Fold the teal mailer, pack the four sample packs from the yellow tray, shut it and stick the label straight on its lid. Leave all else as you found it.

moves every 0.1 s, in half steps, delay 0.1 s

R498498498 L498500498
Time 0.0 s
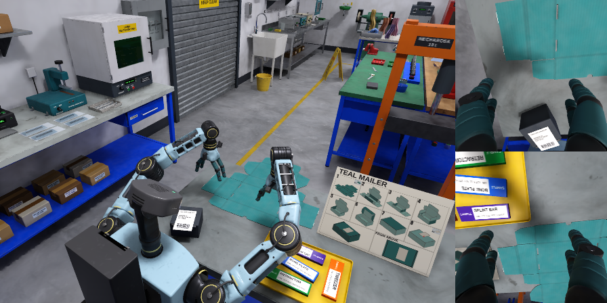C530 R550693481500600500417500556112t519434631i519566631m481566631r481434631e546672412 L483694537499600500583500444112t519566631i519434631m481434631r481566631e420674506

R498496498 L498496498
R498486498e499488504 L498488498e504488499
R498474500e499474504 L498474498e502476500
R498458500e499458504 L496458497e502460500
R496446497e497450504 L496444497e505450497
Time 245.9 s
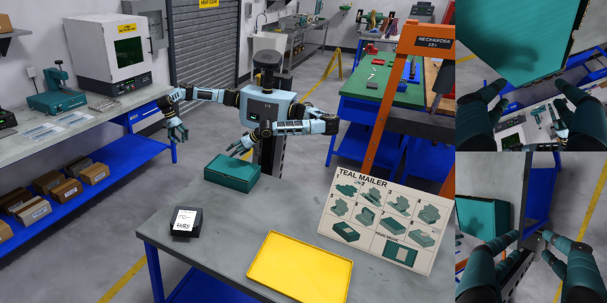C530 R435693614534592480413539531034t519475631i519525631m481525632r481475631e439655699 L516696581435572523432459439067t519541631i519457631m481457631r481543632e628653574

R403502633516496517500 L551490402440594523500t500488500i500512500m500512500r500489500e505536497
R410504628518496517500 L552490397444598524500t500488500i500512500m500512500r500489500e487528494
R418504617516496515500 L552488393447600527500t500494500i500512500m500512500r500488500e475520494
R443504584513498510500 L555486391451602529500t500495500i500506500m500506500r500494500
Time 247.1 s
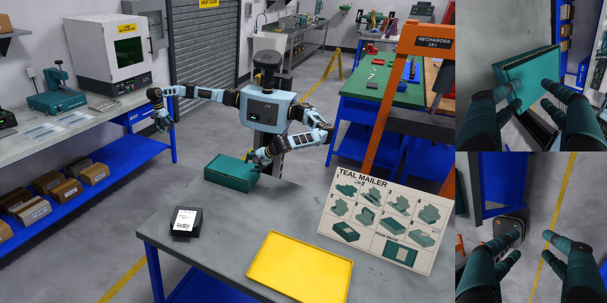C530 R413694644523597492408524532034t519475631i519525631m481525632r481475631e441658711 L532691549450574544445433550030t519523631i519477631m481477631r481524632e620660572

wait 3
L504498501
R504498501
hold
L504500501
hold
L504500501
hold
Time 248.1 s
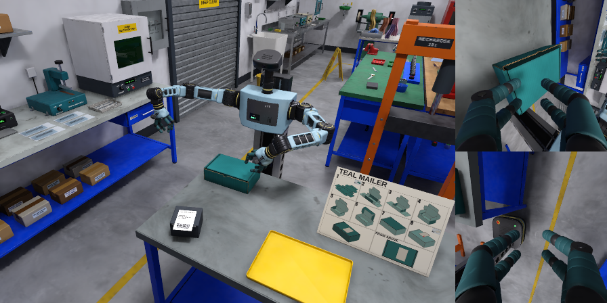C530 R413694644523597492408524532034t519475631i519525631m481525632r481475631e441658711 L533691548450574544445433550030t519523631i519477631m481477631r481524632e621660572

B500498502
B499493507
R502498502 B498486516
B498478525
B497470532
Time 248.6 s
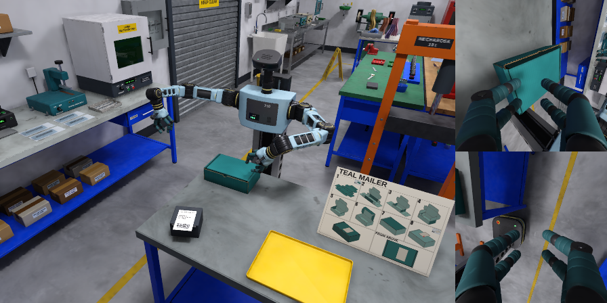C530 R411694641523597493407524529034t519475631i519525631m481525632r481475631e435658708 L534691549448574543443433548030t519523631i519477631m481477631r481524632e621660578

B496463540
B496456547
B496451553
B496446559
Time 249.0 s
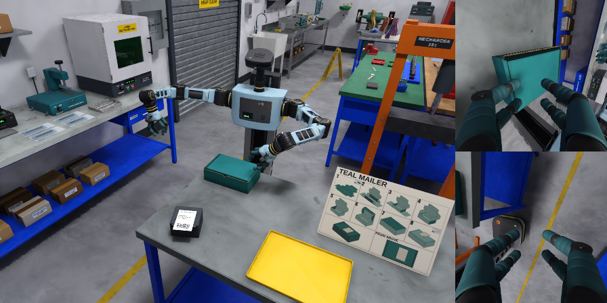C530 R403694630523597496404524518034t519475631i519525631m481525632r481475631e417658700 L537691555443574536438433540030t519523631i519477631m481477631r481524632e619660595

B496442564
B496438567
B496436570
B496434572
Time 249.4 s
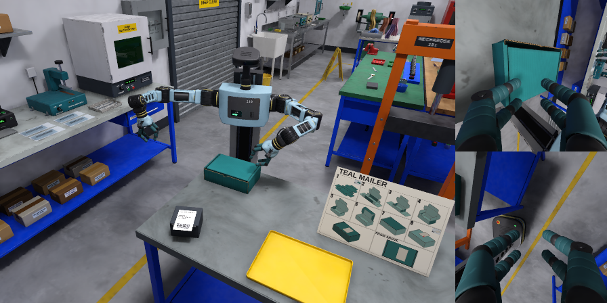C530 R395694614524597500403524501034t519475631i519525631m481525632r481475631e400658687 L539691563438574526432433529030t519523631i519477631m481477631r481524632e615660613

B496433572
B496433572
B496435571
B496437569
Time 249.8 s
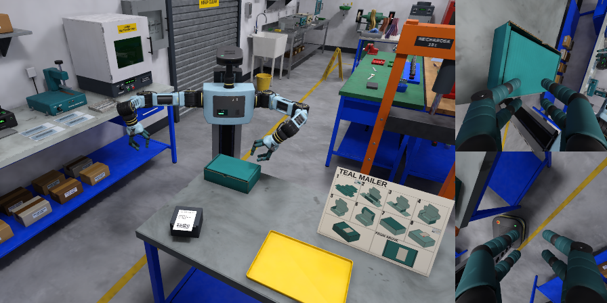C530 R389694593523597505405524480034t519475631i519525631m481525632r481475631e378658664 L540691573434574512427433514030t519523631i519477631m481477631r481524632e603660639

B496440565
B496444561
B496449556
B496454550
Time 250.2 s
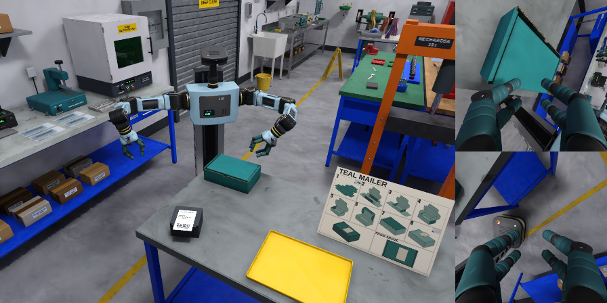C530 R387694569522597510411524460034t519475631i519525631m481525632r481475631e360658634 L539691583433574497426433497030t519523631i519477631m481477631r481524632e585660663

B496460543
B497467536
B497475528
B498482520
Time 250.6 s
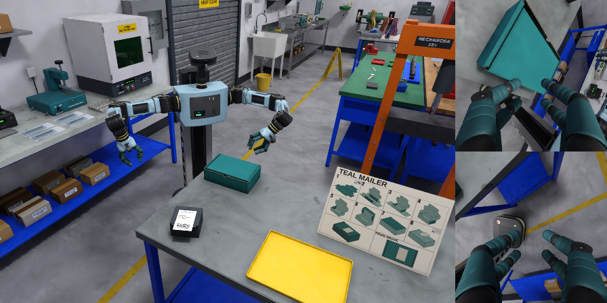C530 R388694556520597513417524450034t519475631i519525631m481525632r481475631e354658619 L538691589434574489426433488030t519523631i519477631m481477631r481524632e574660673

B499490512
B500495505
B500494506
B500488513
